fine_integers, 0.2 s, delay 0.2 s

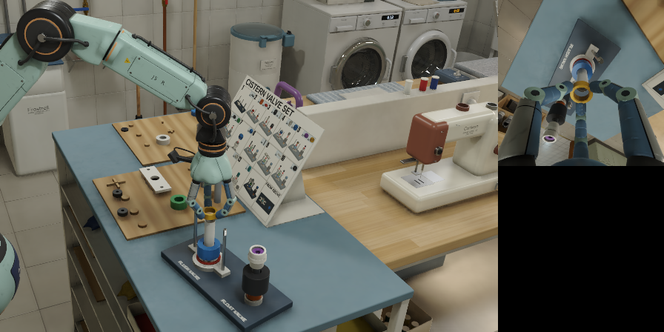R 497 -208 168, 0 0 -100, 97 26 0, 30, tips 0 -22 147, 20 12 146, -20 11 146. Base. Camera 62 -1245 902, 40 78 -48, 91 -42 6
49663,-20843,16751,-19109,-24914,78,2963,0,-2228,14665,1977,1166,14628,-2020,1145,14637,0,0,0

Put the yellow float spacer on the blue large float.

49772,-20886,15996,-19116,-24917,73,1520,0,-1028,14165,677,366,14128,-680,287,13949,1,-12,0
